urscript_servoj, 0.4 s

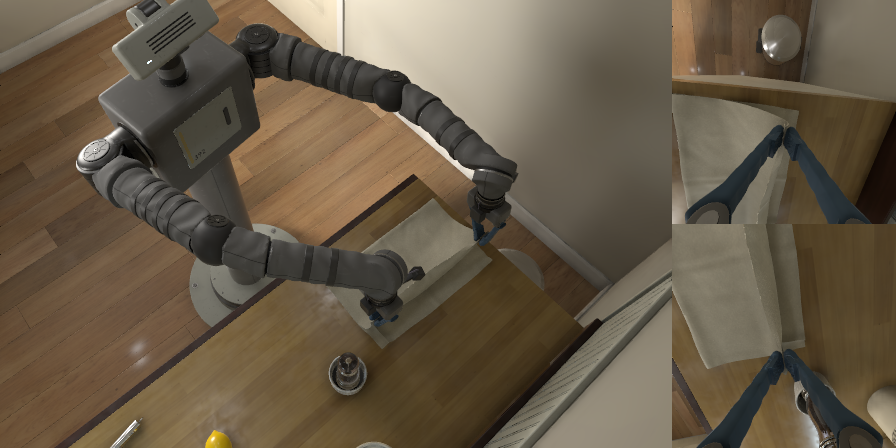R joints 103 1 -119 42 -90 97 -73, 693 -47 95, 3 0 -100, 98 -19 3, 2. L joints 89 24 -79 40 -132 104 -118, 758 292 94, 17 -3 -98, 97 -18 17, 2. Camera 892 -400 1315, -32 34 -88, 75 66 -1
servoj([1.8030, 0.0116, -2.0716, 0.7349, -1.5767, 1.6851, -1.2666]) # right
rq_move(252) # right
servoj([1.5616, 0.4103, -1.3852, 0.6897, -2.3016, 1.8198, -2.0600]) # left
rq_move(252) # left

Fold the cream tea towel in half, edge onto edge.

servoj([1.9525, 0.1098, -2.0338, 1.0224, -1.5608, 1.7231, -1.1239]) # right
rq_move(255) # right
servoj([1.6904, 0.4901, -1.5025, 0.8303, -2.2917, 2.0837, -2.1238]) # left
rq_move(253) # left
